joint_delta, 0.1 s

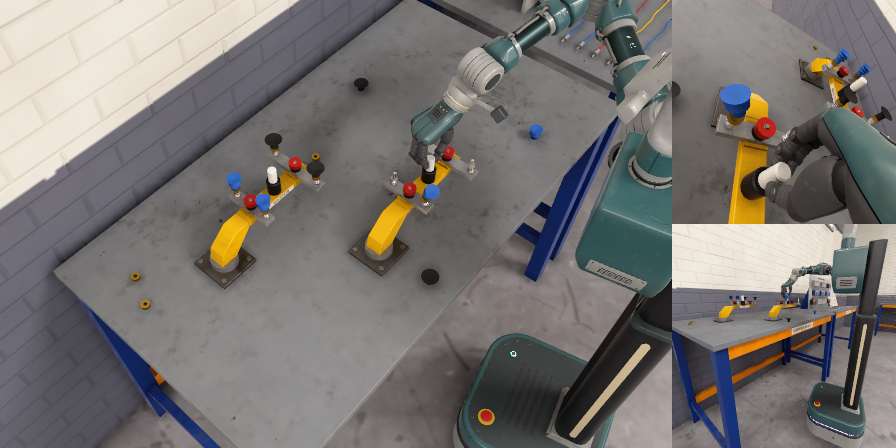R joints 114 53 -114 123 92 -41 14, 456 -48 1023, 0 4 -100, 56 83 3, 10, tips 16 33 124, 23 60 126, 7 57 124, -10 43 56, -22 42 51. Torso joints 692. Base. Camera 151 895 2155, 29 -50 -82, -88 -48 -2

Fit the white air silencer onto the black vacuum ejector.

R495498497500499500501490t503534484i497481492m499486492r500500500l501500500 T499 B500500500
